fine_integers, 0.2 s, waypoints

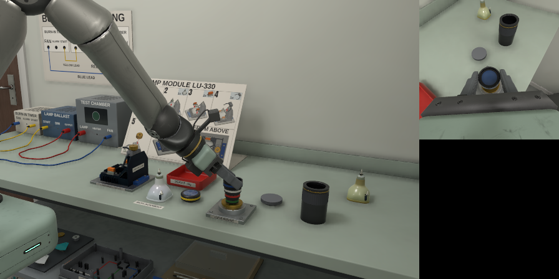R 463 425 87, 57 49 -66, 65 -76 0, 46. Base. Camera 775 -348 405, -42 87 -26, 90 44 2
46280,42456,8702,-24675,-9062,-11152,4586,0,0,0

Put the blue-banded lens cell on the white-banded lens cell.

46275,42462,8502,-24735,-8962,-11184,5986,-8,0,0
